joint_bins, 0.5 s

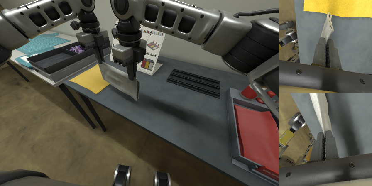R joints 99 -2 -80 75 96 -101 19, 419 82 1001, 0 0 -100, 86 -50 0, 4. L joints 100 42 -84 78 94 -104 97, 518 254 1005, 0 0 -100, 87 -50 0, 4. Torso joints 347. Base. Head 8 46. Camera 120 11 1222, 69 10 -72, 14 -99 0

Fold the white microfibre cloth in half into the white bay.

151 103 121 113 152 132 150 0 142 150 125 141 136 117 112 0 126 128 128 128 128 128
